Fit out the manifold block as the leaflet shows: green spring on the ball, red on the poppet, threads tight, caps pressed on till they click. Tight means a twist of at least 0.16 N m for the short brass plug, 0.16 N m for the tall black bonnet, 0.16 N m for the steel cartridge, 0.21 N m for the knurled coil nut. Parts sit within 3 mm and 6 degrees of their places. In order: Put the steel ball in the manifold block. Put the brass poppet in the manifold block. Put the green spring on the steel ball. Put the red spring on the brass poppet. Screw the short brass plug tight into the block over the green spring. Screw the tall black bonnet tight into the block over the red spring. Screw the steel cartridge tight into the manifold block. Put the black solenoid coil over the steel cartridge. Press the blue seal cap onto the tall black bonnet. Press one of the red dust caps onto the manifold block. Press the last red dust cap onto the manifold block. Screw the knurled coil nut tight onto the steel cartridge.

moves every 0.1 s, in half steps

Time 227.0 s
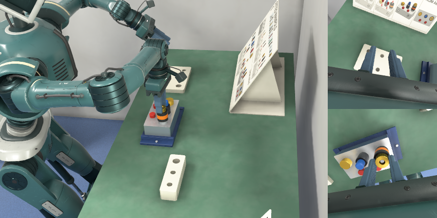C535 R484707543499600500460500408027e458643473 L491693636577564496494500400028e401664695

R504500502500608497500e497484502
R504500502502610499500
R501500502502608499500
R501500502500596500500
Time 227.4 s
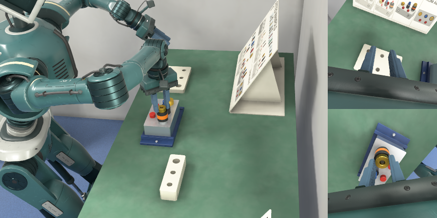C535 R484707543500600500407500463028e458641473 L491693636577564496495500400028e401664695

R501500502500582500500
R503500500500568500500
R502500499500552500500
R502500499500530500500
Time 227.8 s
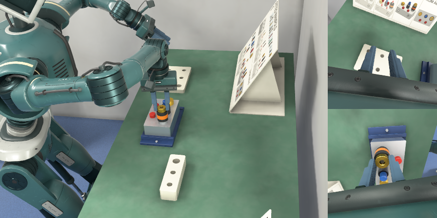C535 R484707543500600500400500506027e457639474 L491693636577564496494500400028e401664695

R500500500502512499500
hold
hold
R500500500500500500515
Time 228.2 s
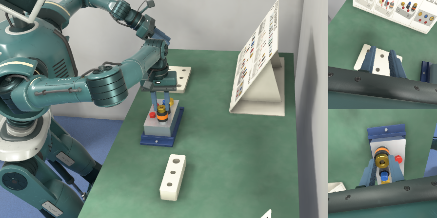C535 R484707543500600501400500509028e457639473 L492693636577564496494500400028e401664695

R500500500500500500510
hold
hold
hold
hold
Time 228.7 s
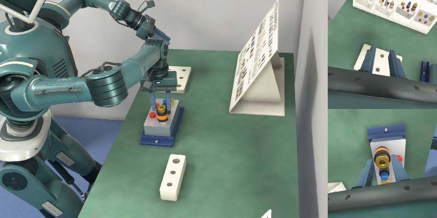C535 R484707543500600501400500509037e457639473 L492693636577564496494500400028e401664695

R500500500500484500500
R500500500500462500500e501498504
R500498500500434500500
R500496500499410498500
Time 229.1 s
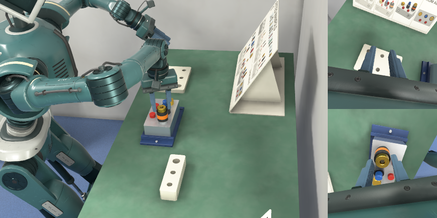C535 R484707543500600501404500473037e457639473 L492693636577564496494500400028e401664695

R502496499499398498500
R500498500500394500500
R501496502500396500500
R500496500499396498500
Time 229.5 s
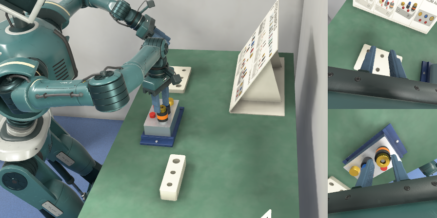C535 R484706543500600501451501413037e458642473 L492693636577564496494500400028e401664695

R500496500499394498500e500504497
R500496500500402500500
R501498502500438500500
R500500500500478500500
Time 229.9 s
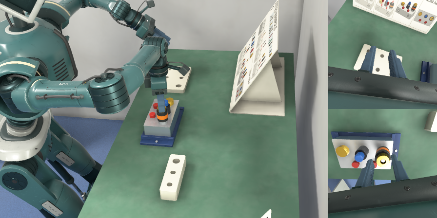C535 R484705543501600501505501400037e458643472 L492693636577564496494500400028e401664695

hold
hold
R503482488501500492500
R509466473502498483500
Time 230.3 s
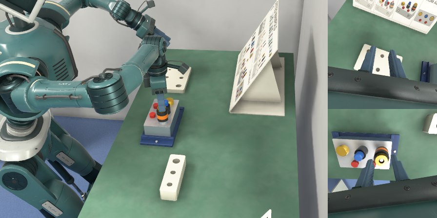C535 R485703541505600501506501400037e457643471 L492693636577564496494500400028e401664695

R515470455503498475500
R518484442502498468500
R520492435503498465500
R520492435504496463500
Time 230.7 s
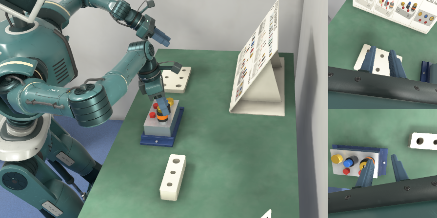C535 R489699529528596503508501400037e449642458 L492693636577564496494500400028e401664695

R520492435503496462500
R519490437503496462500e436512436
R519488437504496463500
R519488437504498463500
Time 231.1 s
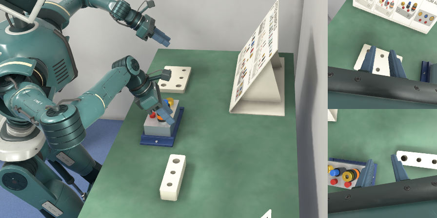C535 R493697514554584507511501401037e435645444 L491693636577564496494500400028e401664695

R517490435504498463500
R519490437504496463500
R518490445502496468500
R512490454502498473500
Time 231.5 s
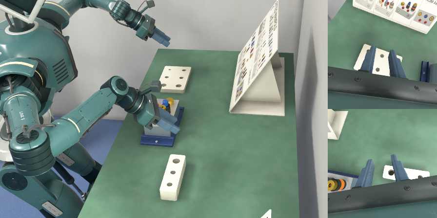C535 R497695501573567510513500401037e418653433 L491693636577564496494500400028e401664695

R506494475500500484500
R501498492501500494500
hold
hold
